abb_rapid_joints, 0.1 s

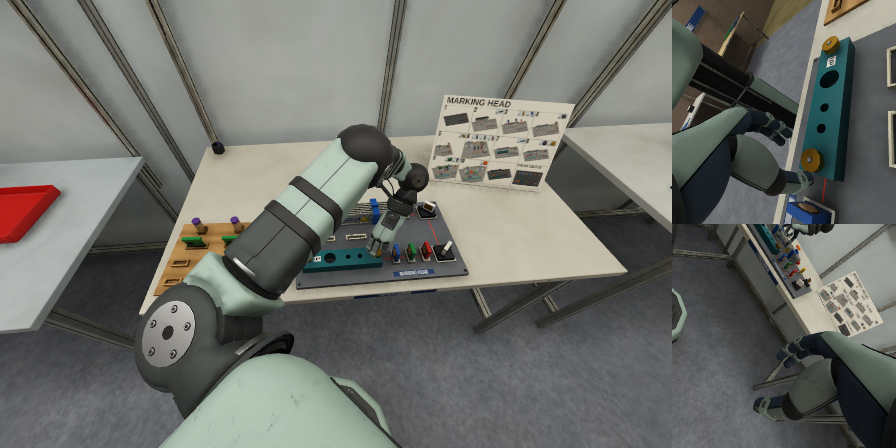R joints 149 36 -66 97 -69 -42 -80, 322 -485 182, 0 0 -100, 57 82 0, 51, tips 12 8 104, 20 71 105, 5 71 105, -8 34 56. L joints 111 -2 -13 65 -64 -77 -124, 466 196 96, 0 0 -100, 100 8 0, 45, tips 13 -10 104, 20 -67 105, 5 -68 105, -8 -34 55. Torso joints 777. Base. Head 40 52. Camera 113 47 654, 47 40 -78, 64 -76 0
T_ROB_R: MoveAbsJ [148.8,35.8,-66.5,96.9,-68.9,-41.8,-80.4], vmax, fine, tool0;
T_ROB_R: g_MoveTo 50.6;
T_ROB_R: Set_thumb [12.3,7.6,104.4];
T_ROB_R: Set_index [20.1,70.8,105.3];
T_ROB_R: Set_middle [5.0,70.9,105.3];
T_ROB_R: Set_ring [-8.2,33.9,55.6];
T_ROB_L: MoveAbsJ [110.9,-1.9,-13.3,65.1,-63.5,-77.1,-123.7], vmax, fine, tool0;
T_ROB_L: g_MoveTo 45.4;
T_ROB_L: Set_thumb [12.8,-9.6,104.3];
T_ROB_L: Set_index [19.9,-67.5,104.9];
T_ROB_L: Set_middle [4.9,-67.6,105.3];
T_ROB_L: Set_ring [-8.4,-33.6,54.7];
Set_torso [777.4];
Set_base [0.0,0.0,0.0];
Set_head [40.1,51.6];

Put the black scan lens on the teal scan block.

T_ROB_R: MoveAbsJ [148.8,35.8,-66.4,96.8,-68.9,-41.8,-80.4], vmax, fine, tool0;
T_ROB_R: g_MoveTo 51.1;
T_ROB_R: Set_thumb [12.4,6.8,104.5];
T_ROB_R: Set_index [20.2,70.9,105.3];
T_ROB_R: Set_middle [5.0,71.1,105.3];
T_ROB_R: Set_ring [-8.2,33.8,55.7];
T_ROB_L: MoveAbsJ [112.9,-0.9,-11.7,65.8,-63.7,-79.4,-122.6], vmax, fine, tool0;
T_ROB_L: Set_thumb [12.9,-10.2,104.3];
T_ROB_L: Set_index [19.9,-67.6,104.9];
T_ROB_L: Set_ring [-8.5,-33.7,54.9];
Set_base [0.1,0.0,0.0];
